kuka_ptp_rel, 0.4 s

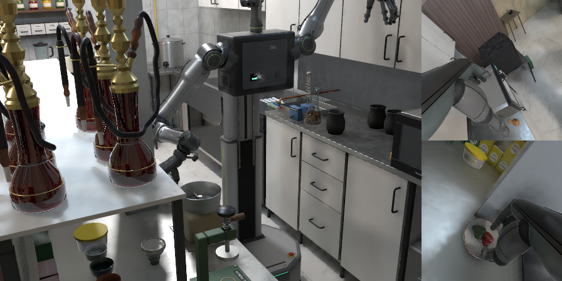R joints -15 40 115 -1 -102 95, 340 -624 915, 0 -7 -100, 0 -100 7, 28, tips 18 24 148, 18 88 149, 8 52 88, -12 48 78, -25 47 71. L joints 21 144 114 132 -55 25, 445 406 1588, 0 0 -100, -100 0 0, 114, tips 18 13 147, 25 -124 148, 5 -124 149, -15 -125 145, -33 -123 122. Torso joints 922. Camera 2057 -1169 1775, -86 39 -33, 42 91 -3

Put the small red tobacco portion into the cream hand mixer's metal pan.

R: PTP_REL {A1 -0.02, A2 -0.69, A3 -1.09, A4 -0.67, A5 1.11, A6 -0.24}
R: GRIP(19.6)
R: SET_thumb({thumb_x 0.1, thumb_y 3.2, thumb_z -0.2})
R: SET_index({index_x -0.1, index_y -4.7, index_z -0.1})
L: PTP_REL {A1 -0.15, A2 0.13, A3 -0.06, A4 0.13, A5 0.12, A6 -0.11}
